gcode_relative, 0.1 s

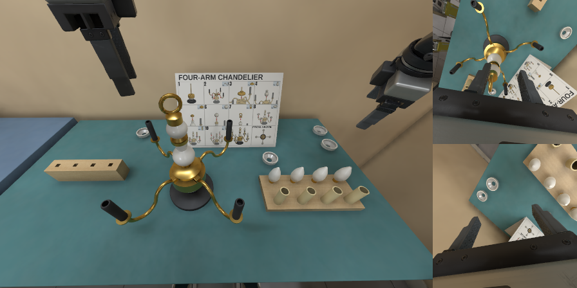R 443 -391 273, 31 -19 -93, -76 54 -36, 95. L 363 147 380, 4 2 -100, 95 30 5, 50. Base. Head 0 46. Camera 120 0 476, 70 0 -72, 0 -100 0

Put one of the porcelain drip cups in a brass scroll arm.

T1 G91 G1 X15.9 Y-8.1 Z-16.1 A-4.0 B0.4 C6.3 S95.4
T2 G91 G1 X0.0 Y25.5 Z-3.2 A0.3 B-1.2 C1.6 S50.5
